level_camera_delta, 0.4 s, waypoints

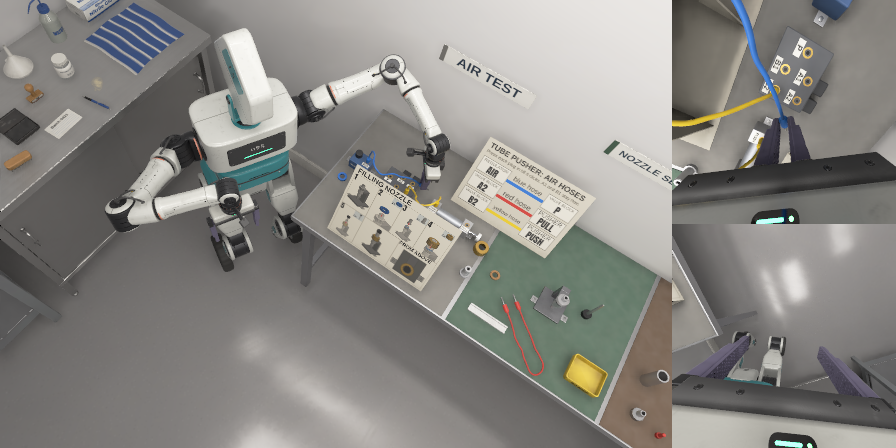R -209 1531 713, 0 100 0, -90 0 -45, 128. L 463 1626 972, 4 100 -1, 0 1 100, 14. Base. Camera 2592, 7 90 44, 100 -8 0

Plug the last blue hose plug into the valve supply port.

R500500500 L454429528495468537486 B500500500
